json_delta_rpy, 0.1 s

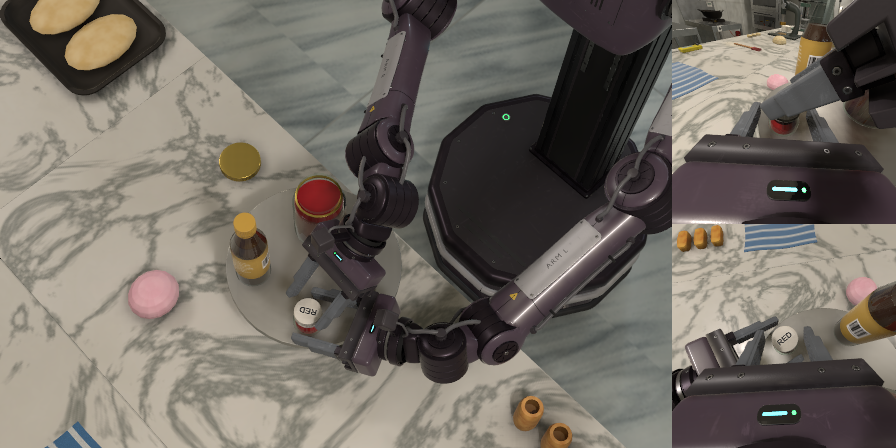R 777 78 153, 67 -5 -74, -6 -100 0, 56. L 780 82 118, 41 -88 -26, -91 -42 0, 66. Camera 1130 521 1579, -30 -32 -90, -73 69 -1

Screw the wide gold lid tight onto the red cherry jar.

{"right": {"position": {"x": -0.6, "y": -0.4, "z": 12.8}}, "left": {"position": {"x": 0.0, "y": -0.4, "z": 12.1}}}
